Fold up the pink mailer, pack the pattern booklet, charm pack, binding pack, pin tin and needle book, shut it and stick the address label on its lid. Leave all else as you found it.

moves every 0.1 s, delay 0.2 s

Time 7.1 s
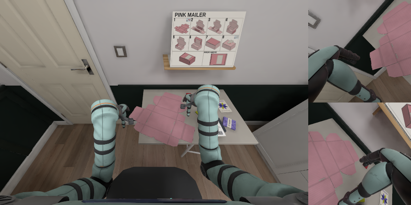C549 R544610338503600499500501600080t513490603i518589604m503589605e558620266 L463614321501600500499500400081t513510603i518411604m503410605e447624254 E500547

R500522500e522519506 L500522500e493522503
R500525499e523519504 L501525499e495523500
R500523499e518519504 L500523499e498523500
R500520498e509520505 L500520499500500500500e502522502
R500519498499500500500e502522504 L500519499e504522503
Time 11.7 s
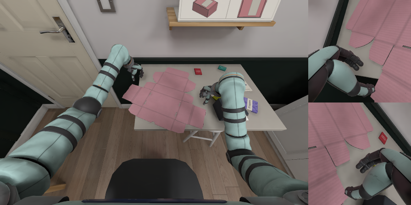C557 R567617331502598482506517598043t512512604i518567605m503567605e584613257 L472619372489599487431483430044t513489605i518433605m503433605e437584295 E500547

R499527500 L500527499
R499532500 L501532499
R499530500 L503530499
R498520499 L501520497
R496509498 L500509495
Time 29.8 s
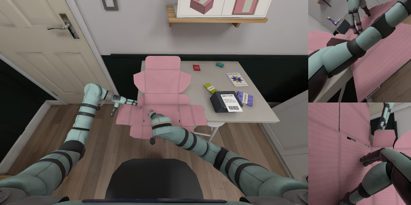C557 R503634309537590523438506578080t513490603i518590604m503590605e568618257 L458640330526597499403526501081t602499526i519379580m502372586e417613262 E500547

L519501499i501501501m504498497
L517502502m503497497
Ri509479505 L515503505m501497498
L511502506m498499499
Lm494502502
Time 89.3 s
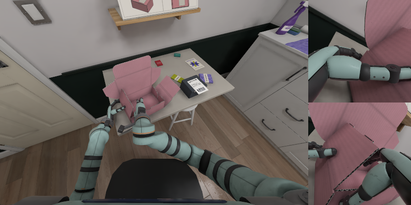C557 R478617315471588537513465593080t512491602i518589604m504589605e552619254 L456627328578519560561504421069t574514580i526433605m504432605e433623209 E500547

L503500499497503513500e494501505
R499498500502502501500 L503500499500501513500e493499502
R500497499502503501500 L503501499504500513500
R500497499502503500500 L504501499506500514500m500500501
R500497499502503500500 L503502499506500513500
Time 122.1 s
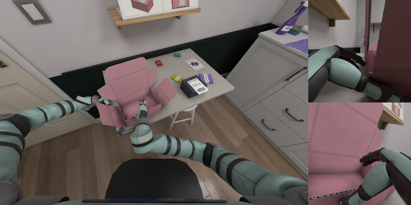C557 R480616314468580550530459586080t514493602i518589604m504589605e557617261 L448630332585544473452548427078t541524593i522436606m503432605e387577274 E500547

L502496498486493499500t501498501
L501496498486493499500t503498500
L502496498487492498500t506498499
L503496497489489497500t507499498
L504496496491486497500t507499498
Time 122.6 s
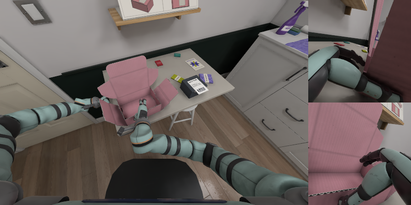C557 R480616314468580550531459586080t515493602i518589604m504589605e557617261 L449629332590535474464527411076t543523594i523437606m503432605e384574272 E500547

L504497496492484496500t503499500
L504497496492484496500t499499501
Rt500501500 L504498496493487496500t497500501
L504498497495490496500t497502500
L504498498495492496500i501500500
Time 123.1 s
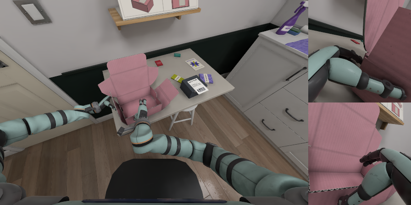C557 R480616314468580550531459586080t515493602i518589604m504589605e557617261 L451628332597525495491512401073t547520594i523436606m503432605e378574263 E500547

L504498498495492496500
L503498498497495498500
hold
hold
L501498499
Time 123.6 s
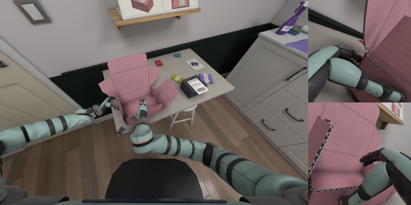C557 R480616314468580550531459586080t514494602i518589604m504589605e557617261 L452627332598519505504504400075t545522594i524435606m503432605e377578258 E500547

hold
hold
hold
hold
Rt500500501
hold
hold
hold
hold
hold
hold
hold
hold
hold
hold
hold
hold
hold
hold
hold
hold
hold
hold
hold
hold
hold
hold
Rt501500500
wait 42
Rt502501500
hold
R502500498501503500500 L502499498499499500500
R503502497502508500500t501500500 L504500495496497499500
R502502497503510500500 L506500492492496498500
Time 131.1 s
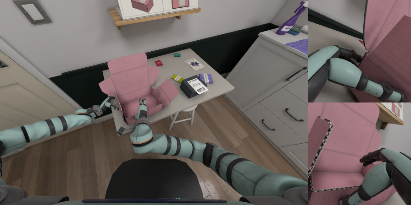C557 R480616314468580550531459586080t514493603i518589604m504589605e557617261 L452627332598519505504504400076t545522594i524435606m503432605e377578258 E500547

R501500498505509500500 L506498492488496497500
R500499500505506501500 L505496495485498497500
L503495499484500497500
Rt503501500 L501495501484501498500i500505500m501502501
Rt504501500 L501495500484502499500t501500500i501506499m501505501
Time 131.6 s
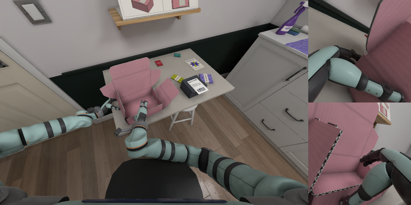C557 R481617314476577559542454578080t512493602i518589604m504589605e552618256 L454627329598516507510486402078t545522594i524433606m503431605e375576256 E500547

L501495500484502499500t503499499m501508500
L501495500485502499500
Rt505501500 L501496500488501499500
L502497499493501500500t502500499m498506498
Lt503499499m498508497
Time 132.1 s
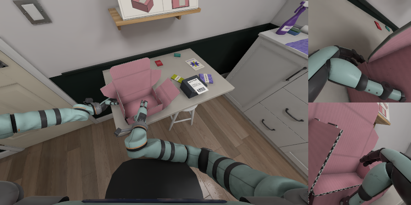C557 R481617313476577559542454578080t512493602i518589604m504589605e552618256 L453625330599514501507457410075t547521593i526438605m504429606e375563265 E500547

Lt503499499m497510496
Lt502499500m499513496
Lm500516496
Lm501516498
Rt505502501 Lm502514499
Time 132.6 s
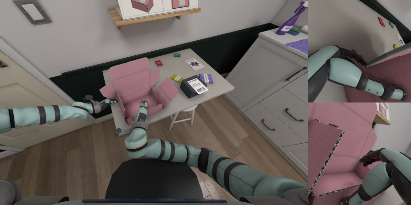C557 R481617313476577559542454578080t512492602i518589604m504589605e552618256 L453625330599514499506452413074t549521592i525439605m502430604e376560267 E500547

Lm503513500
hold
Lt501499500m499500500
Lm498500499
Lm496501497
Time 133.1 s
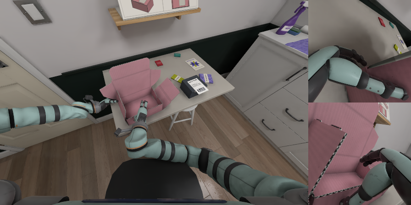C557 R481617313475577559542454578080t511492602i518589604m504589605e552618256 L453625330599514499506452413073t550521592i525439605m505432606e376560267 E500547

Lt502500499m497506497
Lm498510496
Lm500512497
Lt501499500
Rt504501500 Lt500499501
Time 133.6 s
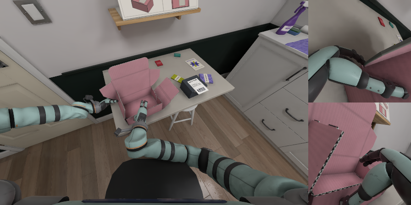C557 R481617313476577559542454578080t513493602i518589604m504589605e552618256 L453625330599514499506452413075t552521591i525439605m501428604e376560267 E500547

hold
hold
hold
hold
hold
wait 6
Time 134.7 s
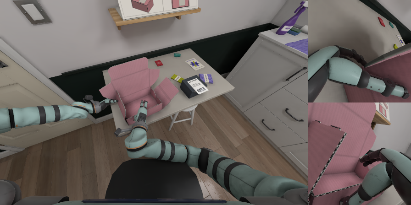C557 R481617313476577559542454578080t513492602i518589604m504589605e552618256 L453625330599514499506452413073t552520592i525439605m501430603e376560267 E500547

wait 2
L504498497500494500500
L507498496500488500500
L509498495500487499500
L510498494500487499500
L506498495500486500500
L501499496500485500500
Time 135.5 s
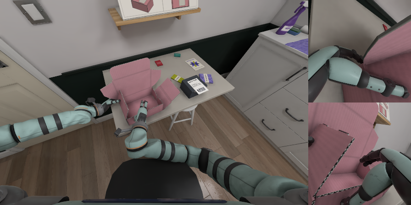C557 R481617313475577559542454578080t510492602i518589604m504589605e552618256 L456625331598514515520452414073t553520592i525439605m501429603e374572256 E500547

L502500497502486503500
Rt507502501 L504500498504487506500
L505500498505488507500
Rt508502501 L505500497506489508500t497500501m500508498
L504500497506493510500
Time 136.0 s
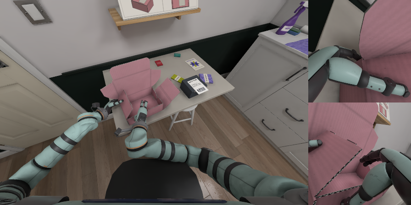C557 R481617314475577559542454578080t510492602i518589604m504589605e552618256 L456625331590518539543458420072t554520591i525439605m501431603e388604232 E500547

L503501497506497511500
L503501498507499512500
L503501498507499513500
Rt507501500 L503501497507500512500
L503501497506502511500
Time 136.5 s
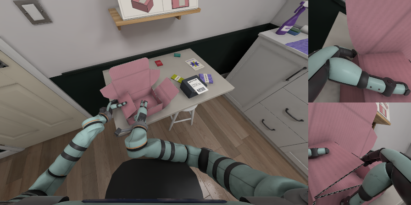C557 R481617314476577559542454578080t511492602i518589604m504589605e552618256 L457626331582529549556477420071t555519590i525439605m501432603e400614224 E500547

L502501497506503510500
Rt508502501 L502501498506502509500i499502500
L502500498504501507500
Lt495503501m500503499
hold
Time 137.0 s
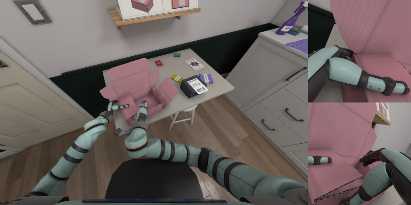C557 R481617314476577559542453578080t510490602i518589604m504589605e552618256 L457628330578538550556495417069t556518591i525437605m501435602e402615223 E500547

hold
hold
hold
hold
Rt509503501
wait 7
Rt510503500
hold
hold
Rt509502501
hold
hold
hold
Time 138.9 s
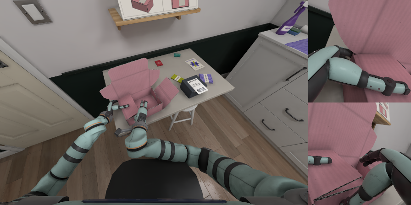C557 R481617314476577559542453578080t511490602i518589604m504589605e552618256 L457628330578538550555496417070t556519590i525437605m501435602e402615223 E500547

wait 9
R498497501501496499500e505496510 L502501498502500502500
R496497501502491497500 L502501498504500504500
R495497502503490496500 L503502498505500505500
R495496502503490496500 L503502498505500505500
R495496502502489496500 L503502498505500505500m500502499
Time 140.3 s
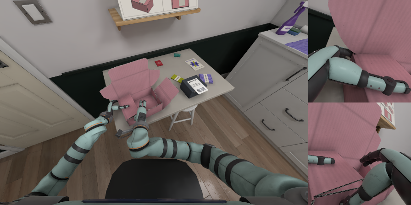C557 R479617314473577558532450581080t511491602i518589604m504589605e555617260 L457628330577539551555500417069t557518590i525437605m501435602e402615223 E500547

R495496502502489496500 L503502498505500505500t491505502i500502500
R495498502500488497500e513487521 Lt490506502i500501500m500501500
R494499502498486498500e515485523 Lt489508502
R494499503497486499500e514484521 Lt489508501m501500500
R494499502497486499500e513483520
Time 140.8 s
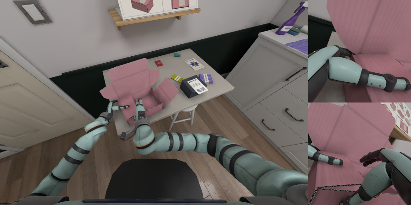C557 R476616315467578553509447584080t511490602i518589604m504589605e562612270 L456628331575541552554506416068t560517588i525436605m500435602e403615222 E500547

R494499502497486498500e513481521 L503503499503499502500
R494500503495487498500
R495501504491491498500
R496502505486495498500
R497503505484498498500e497489511
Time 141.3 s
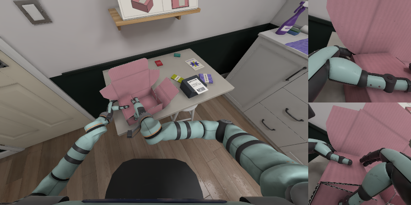C557 R473617316459584536484455588080t513490602i518589604m503590605e569602281 L456628331575541552554506416071t561519586i525436605m501435602e402615222 E500547

R497504505484498497500
R497504505483498497500
R497505504483498497500t505504500m500498501
R497504503485496498500m500497501 L503503499502501501500
R497504503486495499500m500497501 L502503499502504500500
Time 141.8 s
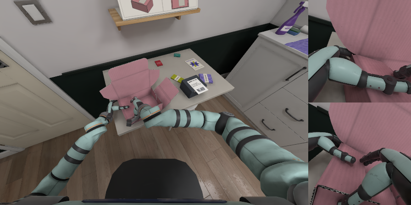C557 R472620317463592510477480595080t514489602i518589604m503592604e569596287 L456628331575541552554506416073t560521586i525436605m501435602e402615223 E500547

R497504503486495499500t504504501 L501503499502505499500
R497503502487495499500t503504501 L500503499502504499500
R496503501487494499500t502505501m500498501 L500503499502505500500
R496503500488494499500 L499502499501506500500
R496502501488493499500t501505501 L499502499501506500500t492501504
